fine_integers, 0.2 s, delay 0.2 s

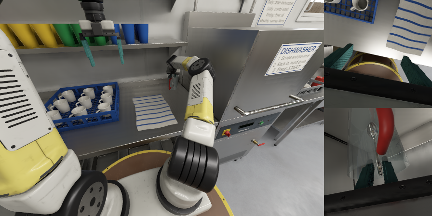R 912 -432 121, 66 -32 -68, 43 90 0, 20. L 510 53 385, 0 0 -100, 0 -100 0, 110. Camera -52 -26 516, 77 -23 -60, -29 -96 0
91187,-43233,12087,5163,22725,-2240,2005,51024,5288,38526,-31402,-13,31,11000

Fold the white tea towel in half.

89743,-42546,13966,5037,22142,-2352,2005,51035,5270,38521,-31411,-12,15,11000
